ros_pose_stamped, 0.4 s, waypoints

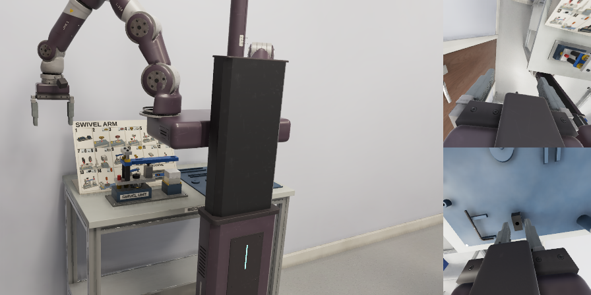R 378 -409 47, 0 0 -100, 100 -1 0, 33. L 268 474 313, 0 1 -100, 0 -100 -1, 94. Base. Camera -1060 650 551, 83 -51 -23, -51 -86 7
right_pose: {position: {x: 0.3776, y: -0.4094, z: 0.0468}, orientation: {x: -0.709, y: -0.705, z: -0.001, w: 0.001}}
right_gripper: {position: 0.0331}
left_pose: {position: {x: 0.2679, y: 0.4735, z: 0.3127}, orientation: {x: -1.000, y: 0.000, z: 0.001, w: 0.003}}
left_gripper: {position: 0.0940}
base: {forward: 0.0000, left: 0.0000, turn_left: 0.000}

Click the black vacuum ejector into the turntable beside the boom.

right_pose: {position: {x: 0.3776, y: -0.4099, z: 0.0412}, orientation: {x: -0.709, y: -0.705, z: -0.001, w: 0.000}}
left_pose: {position: {x: 0.2685, y: 0.4737, z: 0.3125}, orientation: {x: -1.000, y: 0.000, z: 0.001, w: 0.003}}
base: {forward: 0.0001, left: 0.0001, turn_left: 0.000}
